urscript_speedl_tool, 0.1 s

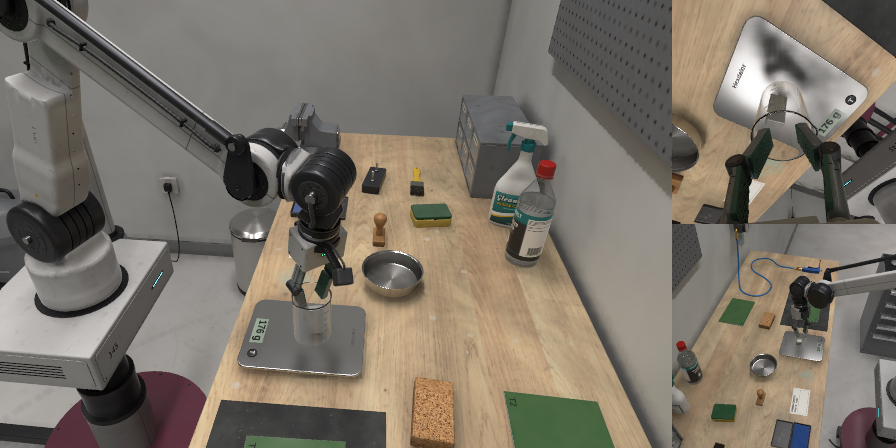R -38 564 620, -10 98 14, -83 0 -56, 30. Camera 1558, 1 56 83, 100 -1 0

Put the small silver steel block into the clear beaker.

speedl(in_tool([0.000, 0.000, 0.000, 0.00, 0.00, 0.00]), a=5)
rq_move(195)
